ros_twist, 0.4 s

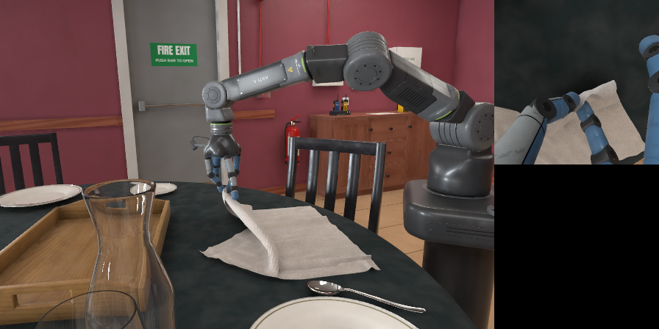R 604 200 89, -1 0 -100, -71 -70 1, 0, tips 0 -6 148, 89 0 145, 0 9 151, -90 0 145. Camera 172 1019 347, 39 -90 -21, -92 -40 -2

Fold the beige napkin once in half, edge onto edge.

twist: {linear: {x: 0.036, y: 0.022, z: -0.104}, angular: {x: 0.00, y: 0.00, z: 0.00}}
gripper: {position: 0.000}
thumb: {thumb_x: 0.000, thumb_y: 0.000, thumb_z: 0.000}
index: {index_x: 0.000, index_y: 0.000, index_z: 0.000}
middle: {middle_x: 0.000, middle_y: 0.000, middle_z: 0.000}
ring: {ring_x: 0.000, ring_y: 0.000, ring_z: 0.000}
